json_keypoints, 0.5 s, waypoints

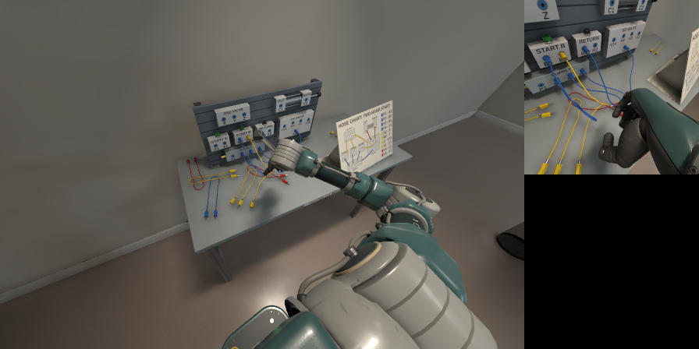R 501 -331 951, 33 27 -90, 43 -89 -11, 16, tips 17 25 106, 17 69 108, 6 44 74, -10 40 66, -21 40 59. Base. Head -33 48. Camera 117 -48 1450, 56 -36 -74, -55 -84 0
{"arm": {"points": [461.5, -364.4, 1059.3, 493.6, -315.4, 953.1, 509.3, -347.6, 949.0], "thumb": [17.4, 25.3, 106.5], "index": [17.2, 69.1, 108.1], "middle": [6.0, 43.6, 74.0], "ring": [-9.7, 39.8, 66.0], "little": [-21.0, 39.5, 59.0]}, "base": [0.0, 0.0, 0.000], "head": [-0.577, 0.836]}

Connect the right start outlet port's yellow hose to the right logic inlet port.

{"arm": {"points": [478.1, -349.7, 1054.1, 471.4, -295.9, 945.6, 504.9, -309.0, 943.0], "thumb": [17.4, 25.2, 106.5], "middle": [6.0, 43.6, 74.1], "little": [-21.6, 39.6, 58.6]}, "base": [0.1, 0.0, 0.001]}
